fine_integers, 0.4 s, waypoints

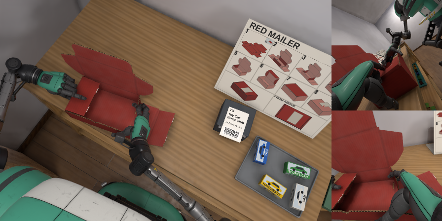R 406 171 56, 10 76 -65, 99 -14 0, 96, tips 15 -21 117, 23 111 120, -1 127 113, -13 120 114, -28 111 98. L 401 381 55, 12 -60 -79, -8 79 -61, 63, tips 15 4 125, 15 -105 124, 7 -42 74, -10 -40 66, -21 -39 59. Base. Camera 200 -78 960, 31 13 -94, 43 -90 2
40567,17117,5551,-18367,-15970,-8485,9600,1518,-2052,11747,2333,11110,11962,-62,12659,11345,-1284,11970,11351,-2806,11110,9753,40109,38080,5481,-1694,28875,-9817,6254,1459,421,12478,1536,-10465,12384,663,-4201,7390,-1022,-4031,6590,-2109,-3879,5918,0,0,0

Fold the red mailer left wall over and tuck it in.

40747,17204,5351,-18237,-15919,-8460,9600,1545,-1848,11842,2133,11313,11947,400,11746,11774,-1276,11951,11359,-2806,11010,9853,40203,38347,5481,-1696,28884,-9811,6165,1470,482,12471,1529,-9917,12549,567,-4353,7758,-1044,-4057,6612,-2163,-3978,5772,26,19,-1
